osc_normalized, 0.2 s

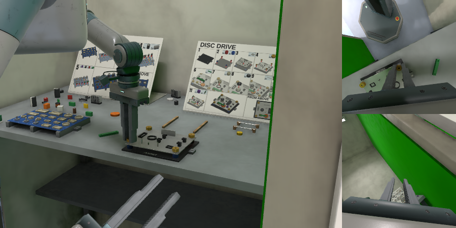R 220 -215 170, 81 36 46, 59 -43 -69, 30. L 299 356 42, 0 0 -100, -46 89 0, 19. Base. Camera 23 -802 512, 32 89 -31, 94 -33 1

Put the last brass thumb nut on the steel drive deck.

[0.000, 0.000, 0.000, 0.000, 0.000, 0.000, 0.53, 0.002, 0.007, -0.007, -0.002, -0.011, -0.381, 1.00, 0.000, 0.000, 0.000]
